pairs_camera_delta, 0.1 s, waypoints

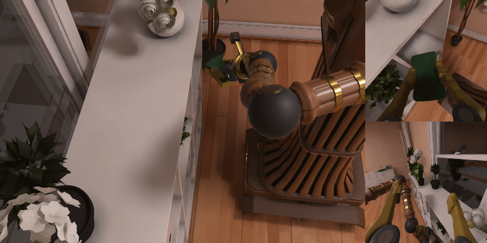R 146 -394 753, -52 77 -36, -76 -23 60, 100. L 119 -162 1099, -40 -10 91, 78 -56 28, 39. Camera 1141, -4 -52 -85

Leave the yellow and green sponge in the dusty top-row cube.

R: position x=+2 y=+23 z=+38 rotation rx=-0.1 ry=+0.0 rz=+0.0 | L: position x=+1 y=+23 z=+38 rotation rx=+0.0 ry=-0.1 rz=+0.0 grip=-2
